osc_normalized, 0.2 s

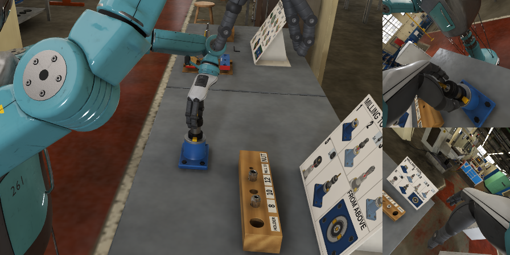R 564 -104 530, 0 0 -100, 100 0 0, 96, tips 15 -12 123, 21 106 124, 4 106 125. L 499 414 141, 0 0 -100, 34 94 0, 60, tips 15 -9 124, 21 -85 125, 4 -84 126. Base. Camera 450 -661 691, 3 88 -48, 100 -2 3

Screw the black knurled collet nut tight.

[0.000, 0.000, 0.000, 0.000, 0.000, 0.000, -1.00, 0.000, 0.000, 0.000, 0.000, 0.000, 0.000, 0.000, 0.000, 0.000, 0.000, 0.000, 0.000, 0.000, 0.000, 0.000, -0.21, 0.000, 0.000, 0.000, 0.000, 0.009, 0.000, 0.000, 0.000, 0.000, 0.000, 0.000, 0.000]
